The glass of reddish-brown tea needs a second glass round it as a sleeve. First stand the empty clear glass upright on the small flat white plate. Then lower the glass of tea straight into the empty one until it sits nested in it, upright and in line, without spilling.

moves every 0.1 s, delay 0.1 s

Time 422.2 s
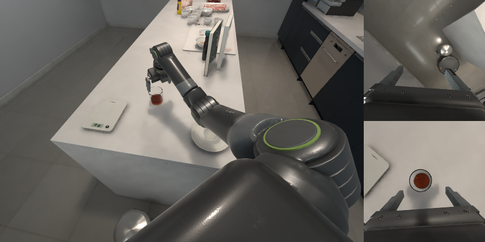C551 R471626412481594528582500557110e523598341 L310542224500600500582500557110e381499204

R492505503
R496504501
R498503500500500501500
hold
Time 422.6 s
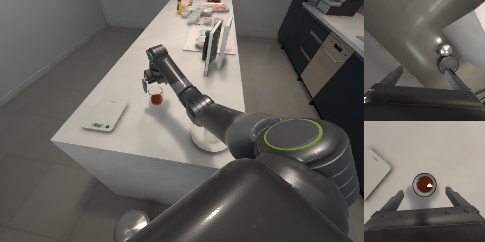C551 R467628413481594528582500557110e520597341 L310542224500600500582500557110e381499204

hold
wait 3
R503499500
hold
hold
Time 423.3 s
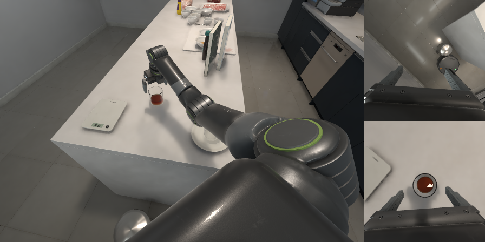C551 R468628413481594528582500557110e520597341 L310542224500600500582500557110e381499204

hold
R502501499
R502503500
R501506501
R500508502
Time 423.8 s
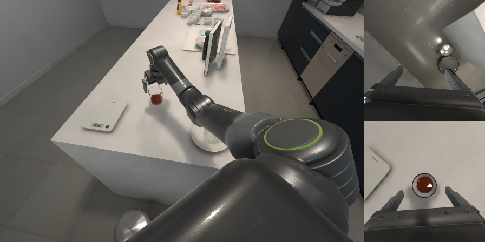C551 R468630414481594528582500557110e520597341 L310542224500600500582500557110e381499204

R499510503
R499511505
R499512505
R499512505
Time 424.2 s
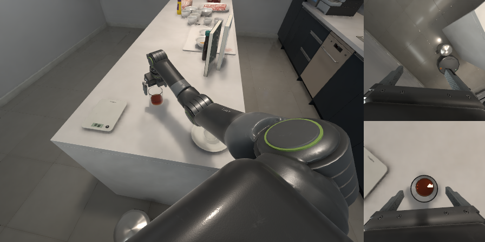C551 R466635416481594528582500557110e519596341 L310542224500600500582500557110e381499204

R499512504
R500512503
R500510502
R500508502
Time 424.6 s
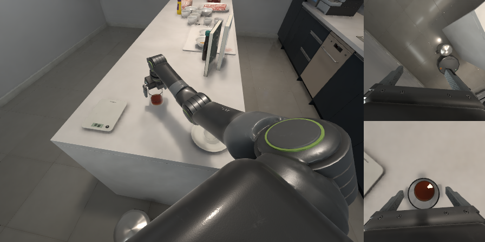C551 R465641418481594528582500557110e517595341 L310542224500600500582500557110e381499204

R500505501
R501503500
hold
hold
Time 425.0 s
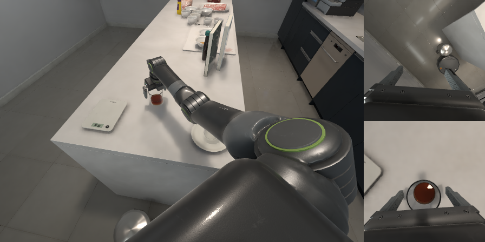C551 R465642419481594528582500557110e516594341 L310542224500600500582500557110e381499204

hold
hold
R502499498500500500492
hold
R501500498
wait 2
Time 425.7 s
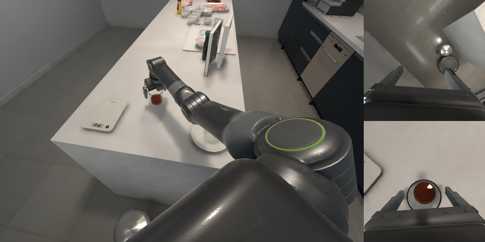C551 R465643418481594528582500557102e516594341 L310542224500600500582500557110e381499204

R502498499500500500492
hold
R503499499500500500492
hold
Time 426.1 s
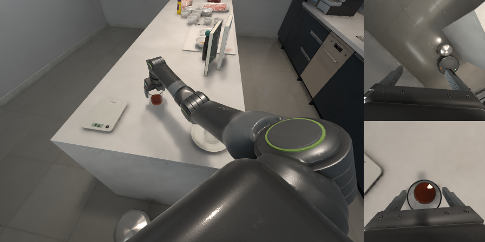C551 R465642419481594528582500557086e516594341 L310542224500600500582500557110e381499204

R502499498500500501492
hold
R502499499500500500492
hold
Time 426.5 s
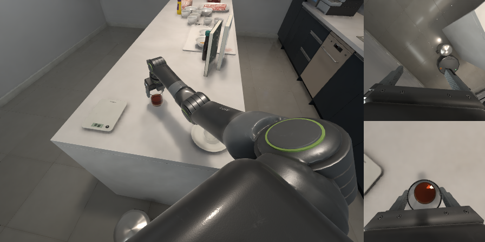C551 R465642418480594528582500557080e516594341 L310542224500600500582500557110e381499204

hold
hold
R503498498
R503496498
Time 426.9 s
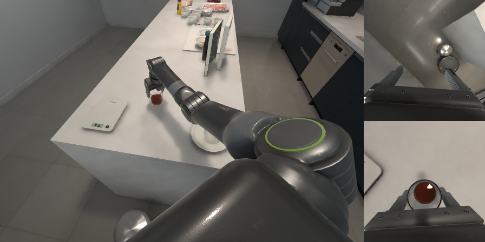C551 R465642418481594528582500557079e516595341 L311542224500600500582500557110e381499204

R502493498
R501489498
R502487498
R503485498
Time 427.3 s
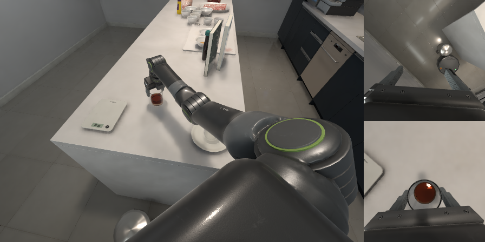C551 R465640418481594528582500557079e516595341 L311542224500600500582500557110e381499203

R504484498
R505483498
R506483497
R506482497
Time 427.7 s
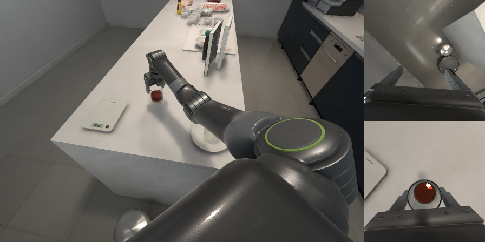C551 R466633417481594528582500557079e518594342 L311542224500600500582500557110e381499203

R507482497
R509481496
R511480495
R515481494
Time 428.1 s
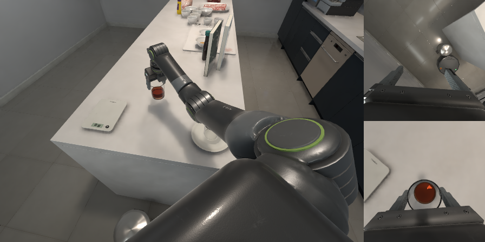C551 R469625416481594528582500557079e521594343 L310542224500600500582500557110e381499203

R518482494
R521484493
R524485492
R526487491
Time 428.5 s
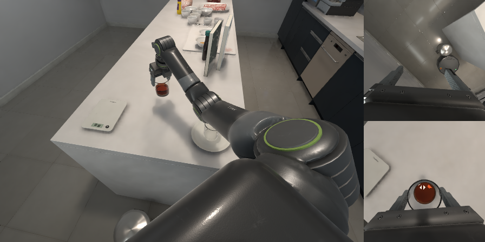C551 R478618413481594528582500557079e529597343 L310542224500600500582500557110e381499203

R527487491
R528488489
R529489488
R529491487
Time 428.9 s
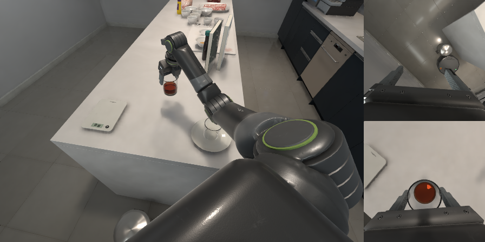C551 R488614409481594528582500557079e537598344 L310542224500600500582500557110e381499203

R530493486
R529494486
R529494486
R528496485
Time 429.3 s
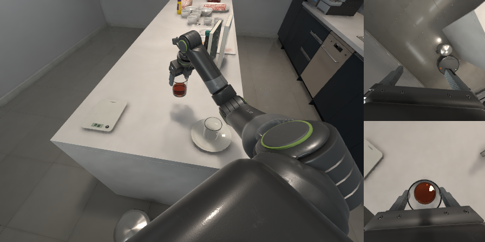C551 R500611403480594528582500557079e550600343 L310542224500600500582500557110e381499203

R527497483
R526498481
R526498481
R525498480
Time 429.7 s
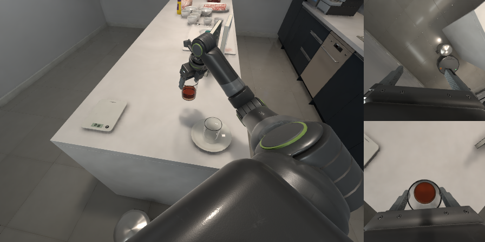C551 R512611395481594528582500557079e570599339 L310542224500600500582500557110e380499204

R525498479
R523498479
R521497480
R519497480
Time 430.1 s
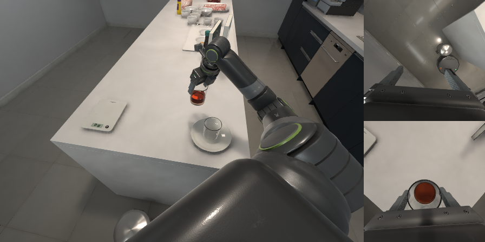C551 R521611387480594528582500557079e582596335 L310542224500600500582500557110e380499204

R518498480
R517499478
R515499477
R513500478
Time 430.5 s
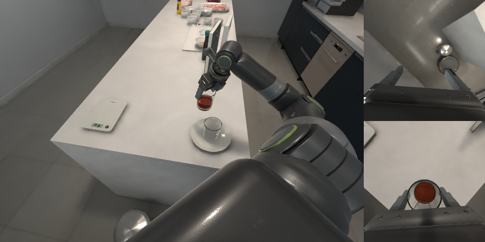C551 R529611377480594528582500557079e600586329 L310542224500600500582500557110e380499204

R511501481
R510502482
R509502483
R508502483
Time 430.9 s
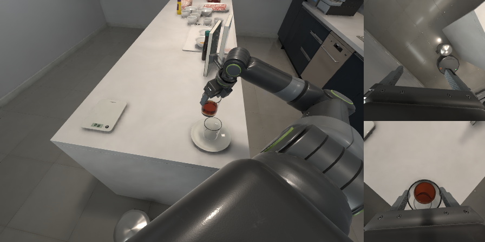C551 R533612369481594528582500557079e608577324 L310542224500600500582500557110e380499204

R507501483
R507502485
R506502486
R505501488
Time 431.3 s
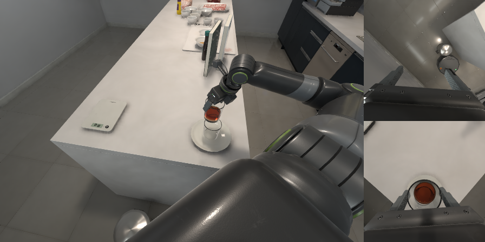C551 R535614363480594528582500557079e614569321 L310542224500600500582500557110e380500204

R504500490
R504500491
R504500493
hold
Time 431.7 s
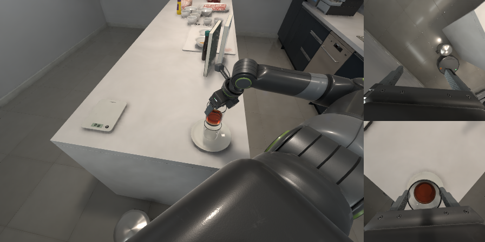C551 R536615360481594528582500557079e616565320 L310542225500600500582500557110e380500204

R502499497
hold
hold
hold
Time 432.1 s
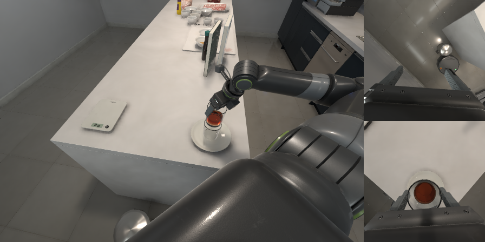C551 R536615359481594528582500557079e616564319 L310542225500600500582500557110e380500204

hold
hold
R501498498
hold
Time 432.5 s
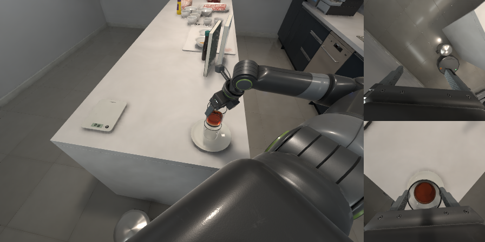C551 R536615359481594528582500557079e616565319 L310542225500600500582500557110e380500204

hold
hold
R501498498
R501498497
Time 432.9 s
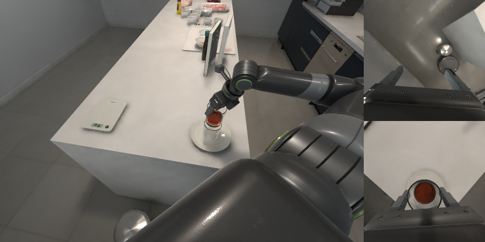C551 R536615359481594528582500557079e616565319 L310542224500600500582500557110e380500204

R501499497
R502500497
R501501498
R501501498
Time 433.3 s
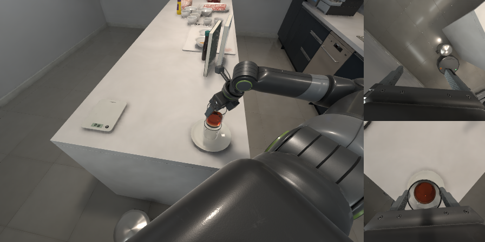C551 R536616359481594528582500557079e616566319 L310542224500600500582500557110e380500204

R501502498
R501503498
R501503499
R501503499
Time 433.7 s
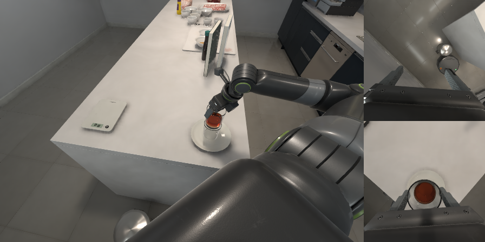C551 R536618359481594528582500557079e615570318 L310542224500600500582500557110e380500204

R502504499
R502504498
R502503498
R502503498
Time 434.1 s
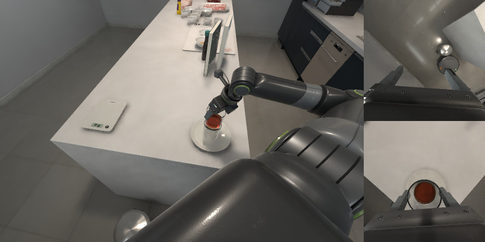C551 R536620359481594528582500557079e615573317 L310542224500600500582500557110e380500204

R502504498
R502505498
R501504499
R501503499
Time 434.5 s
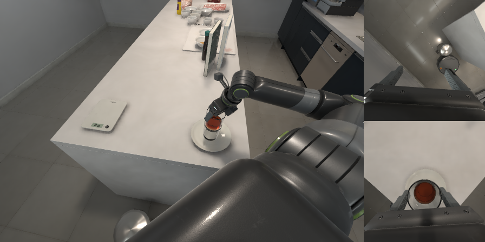C551 R536623359480594528582500557079e615576316 L310542224500600500582500557110e380500204

R501503498
R501505499
R501505499
R501506499
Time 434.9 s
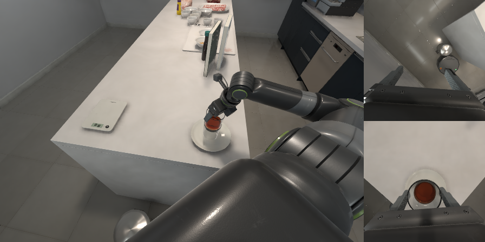C550 R536623359481594529582499557079e614579317 L310543225500600500582500557110e380500205

hold
R502506500
hold
hold
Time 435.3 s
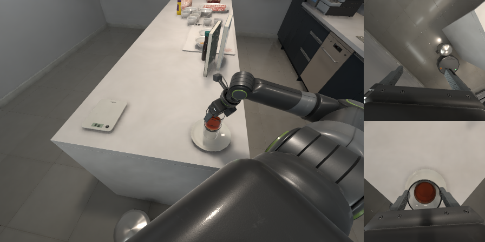C550 R536623359481594529582499557079e614579317 L310543225500600500582500557110e380500206

hold
hold
R502505499
R502504499
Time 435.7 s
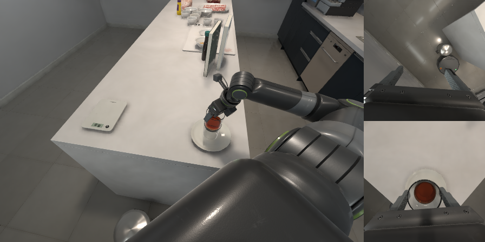C550 R536623359481594529582499557079e614579317 L310543225500600500582500557110e380500206

R501503499
R501502499
R501501500
R501500501
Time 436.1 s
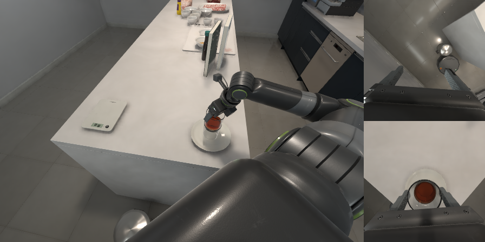C550 R536623359481594528582500557079e614579316 L310542225500600500582500557110e380500205

hold
hold
hold
hold
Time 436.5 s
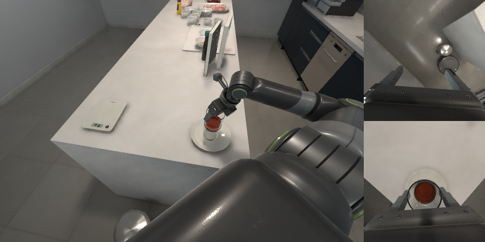C550 R536623359481594528582500557079e614579316 L310542225500600500582500557110e380500205

R502499500
R502498500
R501497499
R501496499
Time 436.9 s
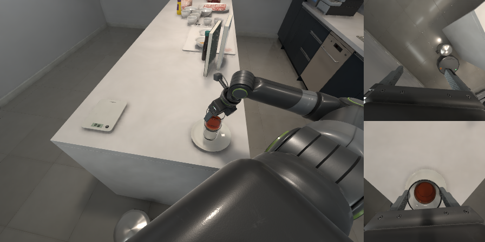C551 R536623359481594528582500557079e614578316 L310542225500600500582500557110e380500205

hold
R501496499
R501496498
hold
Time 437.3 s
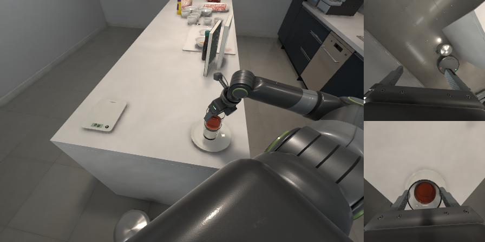C551 R536622359481594528582500557079e614577316 L310542224500600500582500557110e380499204

R500497499
hold
hold
hold
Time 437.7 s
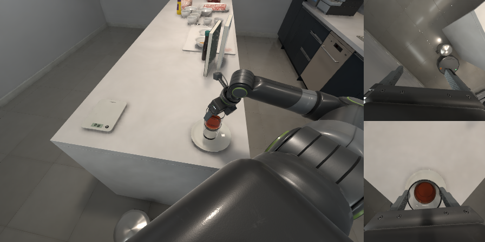C551 R536622359481594528582500557079e614578316 L310542224500600500582500557110e380500204

hold
hold
hold
R501499498
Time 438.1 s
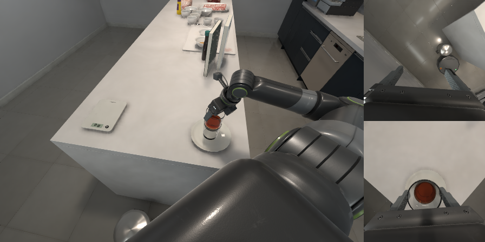C551 R536622359481594528582500557079e614578316 L310542224500600500582500557110e380499204

R501500498
R501500498
R501500498
hold
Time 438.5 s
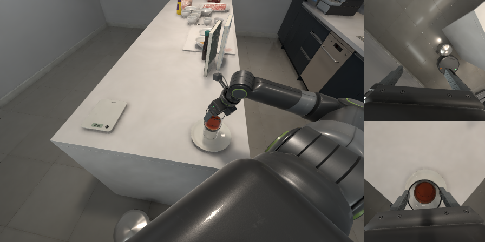C551 R536623359481594528582500557079e614579316 L310542224500600500582500557110e380500204

R501500499
hold
hold
R501501499500500500531
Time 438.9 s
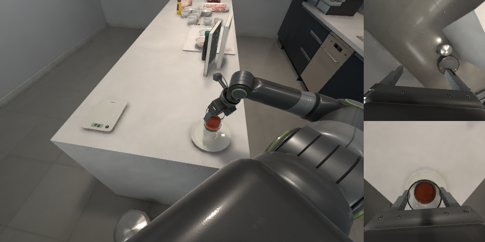C551 R536623359481594528582500557079e614580316 L310542225500600500582500557110e380500205

hold
hold
hold
hold
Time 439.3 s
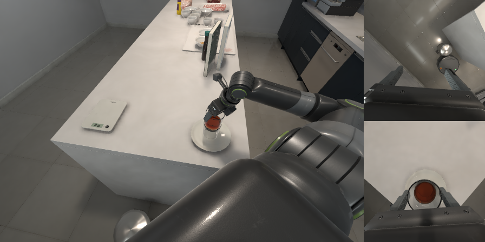C550 R536623359481594528582500557079e614580316 L310542225500600500582500557110e380500205

hold
hold
hold
hold
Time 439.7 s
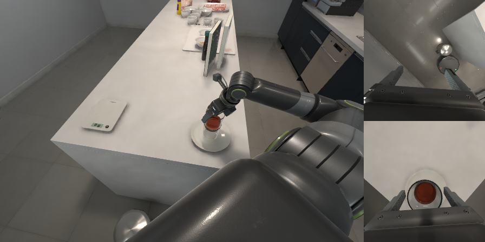C551 R536624359481594528582500557110e614580316 L310542225500600500582500557110e380500205

hold
hold
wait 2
R501497500
R501494500
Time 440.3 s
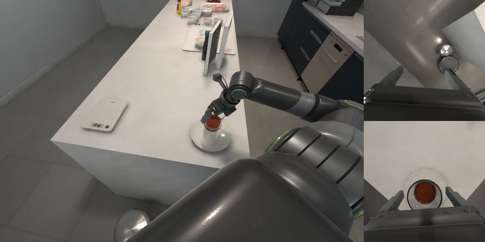C551 R536623359481594528582500557110e614580316 L310542225500600500582500557110e380500205

R502489499
R502485499
R501481499
R501478500
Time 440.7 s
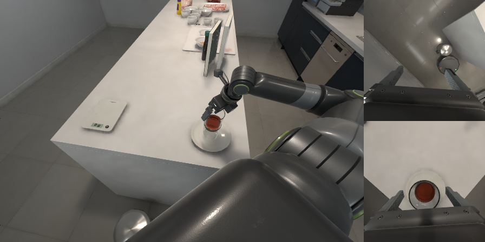C551 R536617359481594528582500557110e615570319 L310542225500600500582500557110e380500205

R503474504
R505471509
R508475516
R510481522
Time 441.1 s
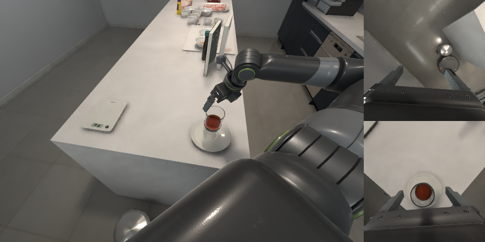C551 R537606364481594528582500557110e616547321 L310542225500600500582500557110e380500205

R511487526
R511492529
R511495528
R511495527
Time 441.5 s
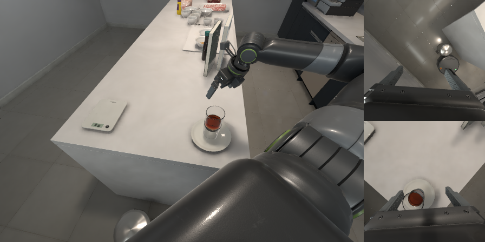C550 R541602375480594528582500557110e615547323 L310542225500600500582500557110e380500205

R510497524
R508499521
R506499517
R505499514
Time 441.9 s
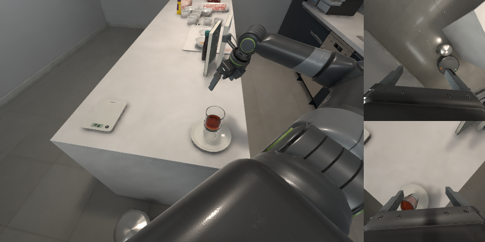C551 R544601387480594528582500557110e612560326 L310542224500600500582500557110e380500204

R504499509
R504499504
R503499501
hold
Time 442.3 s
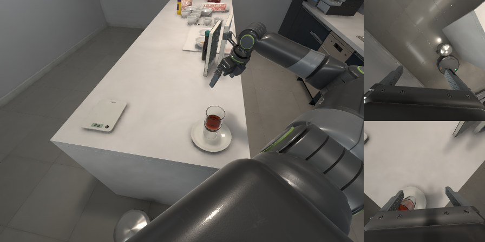C551 R545601390481594528582500557110e611562327 L310542224500600500582500557110e380499204

hold
hold
hold
hold
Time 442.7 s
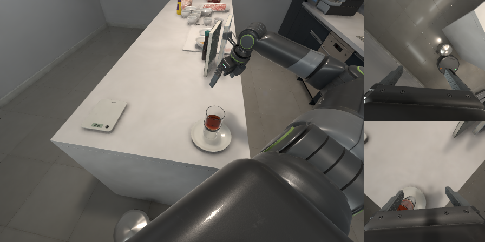C551 R545601390481594528582500557110e610562327 L310542224500600500582500557110e380500204

hold
hold
hold
hold
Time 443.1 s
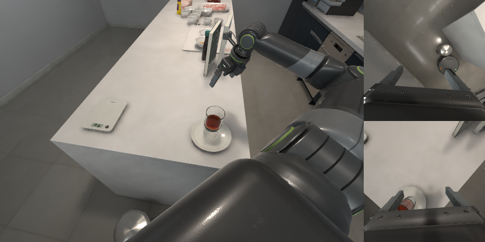C551 R545601390481594528582500557110e611562327 L310542224500600500582500557110e380500204

done
